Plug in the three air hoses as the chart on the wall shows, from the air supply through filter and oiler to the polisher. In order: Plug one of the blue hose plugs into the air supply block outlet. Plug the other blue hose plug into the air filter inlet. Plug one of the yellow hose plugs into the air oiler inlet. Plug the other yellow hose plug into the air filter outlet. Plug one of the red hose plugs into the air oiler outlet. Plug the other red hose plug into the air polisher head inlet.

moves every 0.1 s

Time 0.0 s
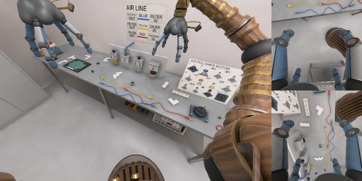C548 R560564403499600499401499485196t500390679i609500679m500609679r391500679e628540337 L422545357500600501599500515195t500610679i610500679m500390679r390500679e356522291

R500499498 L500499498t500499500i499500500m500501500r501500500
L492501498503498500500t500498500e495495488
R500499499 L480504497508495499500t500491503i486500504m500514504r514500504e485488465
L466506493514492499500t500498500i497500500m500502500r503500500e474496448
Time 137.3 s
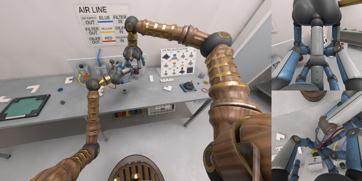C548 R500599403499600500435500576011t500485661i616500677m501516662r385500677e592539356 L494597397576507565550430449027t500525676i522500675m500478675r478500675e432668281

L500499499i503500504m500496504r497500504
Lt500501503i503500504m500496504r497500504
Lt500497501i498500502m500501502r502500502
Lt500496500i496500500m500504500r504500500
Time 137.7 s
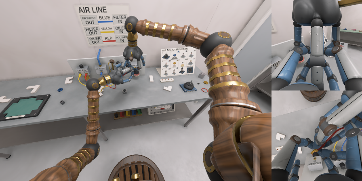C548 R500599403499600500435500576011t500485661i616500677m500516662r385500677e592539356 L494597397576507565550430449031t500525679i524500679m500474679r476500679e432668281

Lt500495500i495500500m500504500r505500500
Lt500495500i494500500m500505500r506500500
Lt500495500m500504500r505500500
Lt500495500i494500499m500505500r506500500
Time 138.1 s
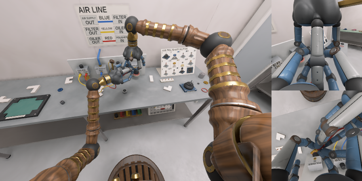C548 R500599403499600500435500576011t500485662i616500677m500516662r385500677e592539356 L494597397576507565550430449020t500519679i520500680m500479679r482500679e432668281

L500500499t500495500i492500499m500505500r506500500
Lt500495500m500501500r501500499
Lt500498499i496499498m500503499r504500498
Lt500487492i480499488m500520489r521500488
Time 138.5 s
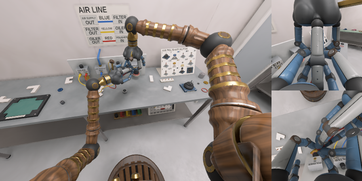C548 R500599403499600500436500576011t500485662i616500677m500516662r385500677e592539356 L494597397576507565550430449016t500516680i517501681m500480680r483500680e432668281

Lt500477485i466500476m500534478r535500477
Lt500472480i459499468m500541469r542500468
Lt500472481i459499469m500540470r541500469
hold
hold
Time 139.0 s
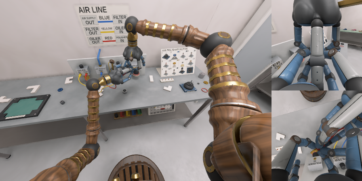C548 R500599403499600500435500576011t500485662i616500677m500516662r385500677e592539356 L494597397576507565550430449011t500513678i516501679m500483679r486500679e432668281

R500498499t500508494m501486490
R501498500t500499500m500499500
R502499500m500501500
R503499501t500499499m500501499
R506497504t500499499m500501499
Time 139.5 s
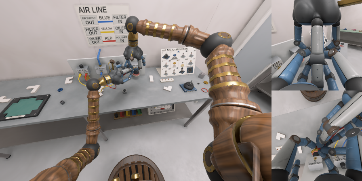C548 R501599403499600500435500576016t500483662i616500677m500518663r385500677e593539356 L494597398576507565550430449011t500513678i516501679m500483679r486500679e432668281

R509495507t500498499m500502499
R511488508t500491500i513500494m499509500r487500494
R510480508t500491501i517500491r483500491 L500499499500499501500
R507471506i517500490m500506501r483500490e497487497 L503502501500495502500
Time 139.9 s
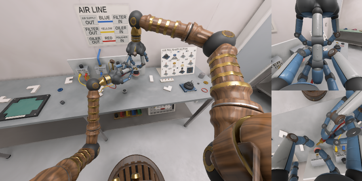C548 R505593407499600500435500576031t500475662i628500671m500525662r372500671e594538355 L494597398575508566552430450011t500513678i516501679m500483679r486500679e432668281

R504466503i514500490r484500489e494483497 L507505505501490503500
R499464498i514500490r486500490e491483497 L511509509501484504500
R498467495i511500491r489500492e490485498 L514512511501480506500
R514480495501496500500i506500496r494500495e508493495 L515512512501479506500
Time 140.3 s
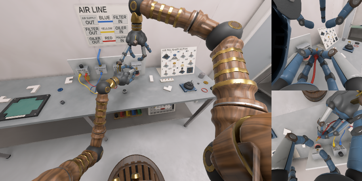C548 R506579408499600500435500576033t500473663i642500661m500526663r356500660e592530354 L498602403559511580565434461011t500513678i515501679m500483679r486500679e437670278

R534495495500492500500i504500497e526502492 L515512512502478506500
R546503495500491500500e535509490 L516513512502478506500
R548504495500490500500r498500498e536509488 L516512512501479506500
R548504493499488500500i504496497e536509486 L513513515501479505500
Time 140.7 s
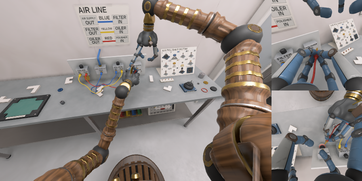C548 R525580406499600501427499568033t500473663i640512662m500526663r356500660e606531348 L505608409525513596582444486011t500513678i515501679m500482679r486500679e446670277

R550503492499486500500i504491497r497500497e537511484 L511517518501479504500
R553502491498484500500i507485495e539513481 L510522521500480503500
R558502490498481500500i509479494e540515479 L507528526499481501500
R562505490498479500500i509480493e542508472 L505531531498483499500
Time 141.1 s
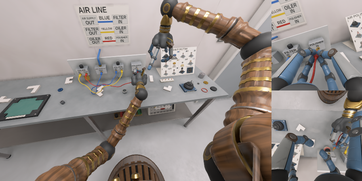C548 R549582404500600501416499554033t500473663i642500661m500526663r357500660e624535339 L509618419492510599587452512011t500513678i515501679m500482679r486500679e456667281

R560506493499482500500i506495494e538498468 L507529525498488500500
R558504494500485500500i505500495e533501470 L503526520499493500500
R551503494500488500500i504502496e528510476 L499522515499496500500
R543503495499490499500e521511482 L498517511
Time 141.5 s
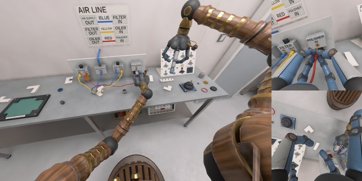C548 R573584401499600500407499536033t500473663i643499661m500526663r357500660e639536325 L510628428481510598586453521011t500513678i515501679m501482679r485500679e460664287

R533502496499492499500e514507487 L499510506
R523501497500495499500
R513499497500498499500
R504499498500499499500 L499499498
